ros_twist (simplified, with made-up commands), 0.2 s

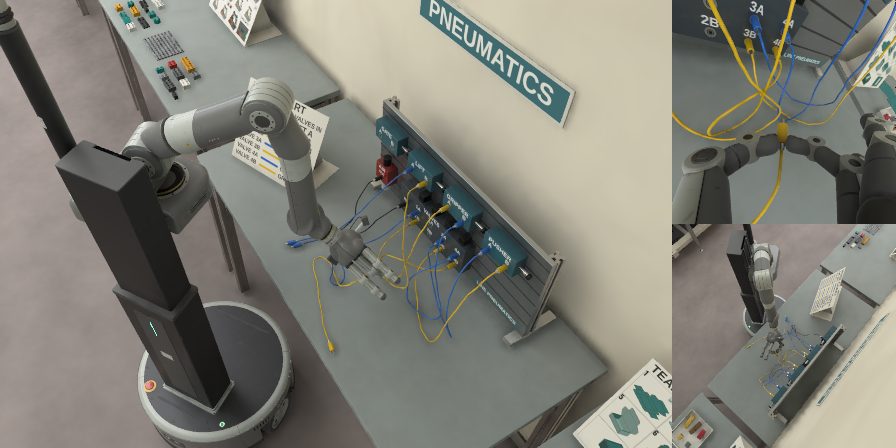R 219 -592 115, 15 -78 -60, -73 -50 46, 6, tips 0 -18 158, 30 105 171, 0 11 161, -30 105 171. Base. Camera -719 -960 1515, 57 31 -76, 46 -89 -2

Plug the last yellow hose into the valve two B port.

twist: {linear: {x: 0.221, y: 0.001, z: -0.022}, angular: {x: -0.24, y: 0.17, z: 0.58}}
gripper: {position: 0.000}
thumb: {thumb_x: 0.000, thumb_y: 0.005, thumb_z: -0.004}
index: {index_x: 0.000, index_y: 0.000, index_z: 0.000}
middle: {middle_x: 0.000, middle_y: -0.006, middle_z: -0.005}
ring: {ring_x: 0.000, ring_y: -0.005, ring_z: 0.000}
cmd_vel: {linear: {x: 0.000, y: 0.000}, angular: {z: 0.00}}
